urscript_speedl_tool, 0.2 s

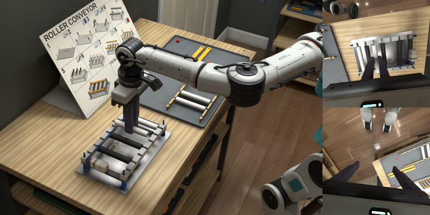R 446 629 1385, 0 100 0, -86 0 -51, 128. L -52 832 896, 0 100 0, -47 0 -88, 17. Base. Camera 1732, 3 64 76, 100 -4 0

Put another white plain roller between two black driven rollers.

speedl(in_tool([0.000, 0.000, 0.000, 0.00, 0.00, 0.00]), a=5) # right
rq_move(0) # right
speedl(in_tool([0.001, 0.000, 0.048, 0.00, 0.00, 0.00]), a=5) # left
rq_move(255) # left
set_base([0.000, 0.000, 0.00])
